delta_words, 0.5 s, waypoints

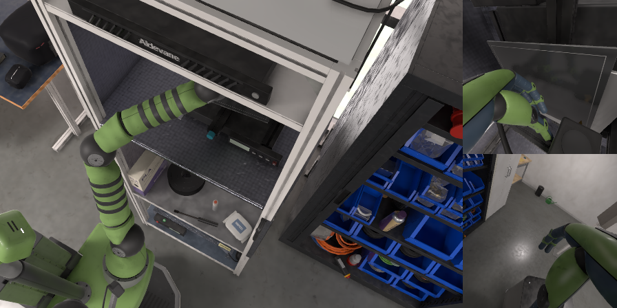R -114 911 -18, 0 100 0, 88 0 -47, 118, tips 15 -28 141, 23 110 144, 6 110 144. L 91 1004 806, 16 25 96, -66 -69 29, 31, tips 15 -18 147, 23 -64 144, 6 -65 144. Camera 1891, 6 90 44, 100 -7 0

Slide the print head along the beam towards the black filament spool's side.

R near 1 tipaway 0 L left 17 away 9 tipleft 1 open 4t501505499i500500500m500500500
